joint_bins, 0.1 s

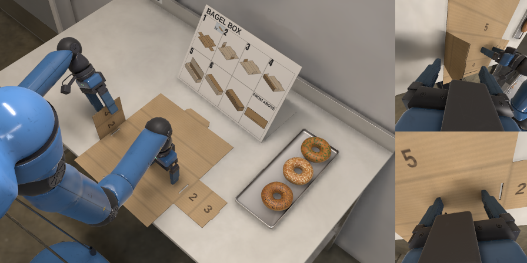R joints -18 11 72 0 -83 18, 477 -90 15, 0 0 -100, -1 -100 0, 94. L joints 12 9 87 35 -101 -7, 480 171 117, 0 -57 -82, -1 -82 57, 94. Torso joints 816. Base. Camera -57 -720 1356, 44 39 -81, 67 -74 0

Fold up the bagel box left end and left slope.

128 128 128 128 128 128 255 130 130 118 137 130 123 254 128 128 128 128
